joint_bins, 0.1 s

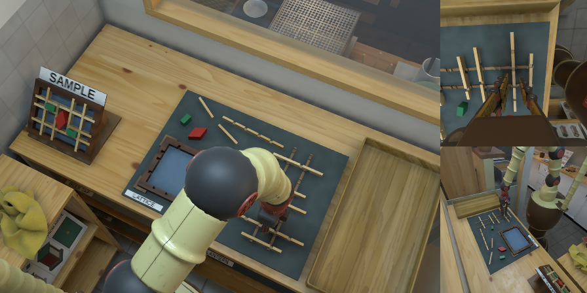R joints 7 13 35 111 0 20 74, 464 -50 70, 1 0 -100, -99 -17 -1, 26. Torso joints 255. Camera 77 -187 1352, 35 28 -89, 59 -81 -2

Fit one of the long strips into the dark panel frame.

128 130 129 127 128 126 128 51 128
